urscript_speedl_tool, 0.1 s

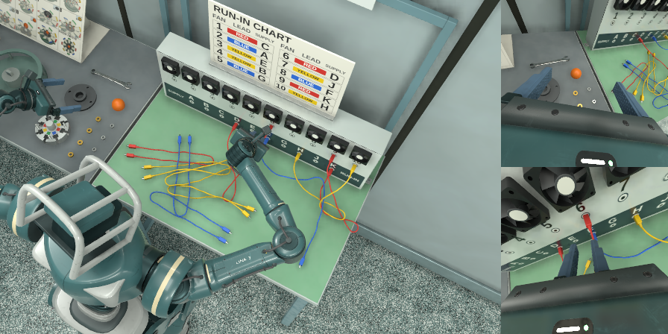R 85 1424 778, 30 70 65, 81 17 -56, 24. L -529 1382 897, 70 53 48, 57 0 -82, 110. Base. Camera 1593, 4 90 43, 100 -4 0

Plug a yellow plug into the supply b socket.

speedl(in_tool([-0.196, -0.110, -0.016, -0.77, 0.10, 0.31]), a=5) # right
rq_move(200) # right
speedl(in_tool([0.000, 0.000, 0.000, 0.00, 0.00, 0.00]), a=5) # left
rq_move(0) # left
set_base([0.000, 0.000, 0.00])
